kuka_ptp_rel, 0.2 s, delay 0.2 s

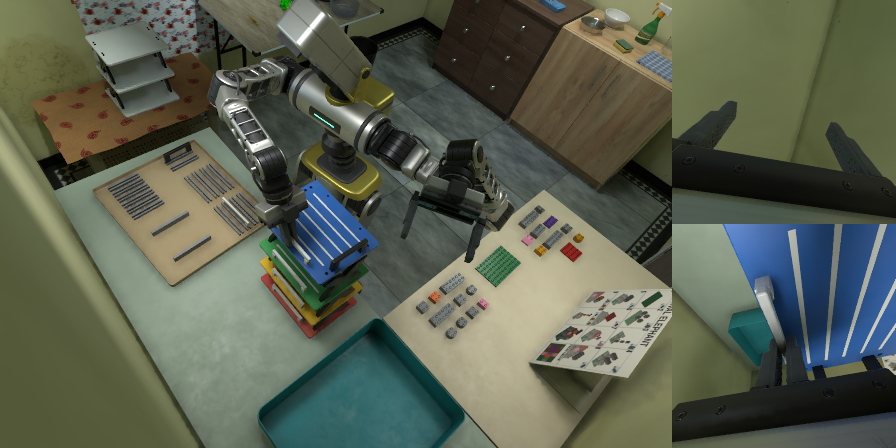R joints 113 -9 -95 62 118 -69 -11, 447 192 399, 7 41 -91, -99 17 0, 7. L joints 145 92 -87 116 -117 80 -146, 393 490 652, 93 34 -17, -34 94 0, 110. Torso joints 477. Base. Camera 876 558 1268, -51 -30 -81, -64 76 12

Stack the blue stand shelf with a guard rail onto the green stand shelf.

R: PTP_REL {A1 -0.39, A2 0.30, A3 -1.79, A4 1.39, A5 0.55, A6 2.02, A7 0.23}
R: GRIP(0.2)
L: PTP_REL {A1 -0.03, A2 0.09, A3 -0.03, A4 0.07, A5 -0.02, A6 -0.06, A7 0.01}
